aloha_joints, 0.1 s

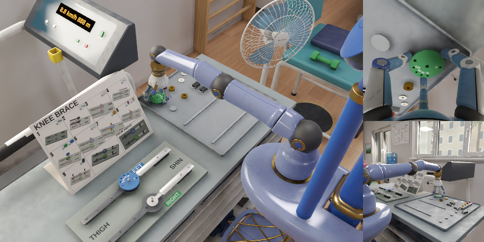R joints -3 77 -8 20 8 80 0, 732 16 22, 4 0 -100, 100 0 4, 72, tips 0 -35 146, 42 24 147, -42 25 147. Torso joints 538. Base. Camera -133 888 1138, 44 -53 -72, -76 -65 1
[-0.047, 1.348, -0.135, 0.350, 0.133, 1.405, 0.000, 0.51, 0.000, -0.035, 0.146, 0.042, 0.024, 0.147, -0.042, 0.025, 0.147, 0.538, 0.000, 0.000, 0.000]

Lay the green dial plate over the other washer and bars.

[-0.047, 1.350, -0.135, 0.345, 0.133, 1.408, 0.001, 0.41, 0.000, -0.031, 0.145, 0.033, 0.019, 0.146, -0.032, 0.020, 0.146, 0.538, 0.000, 0.000, 0.000]
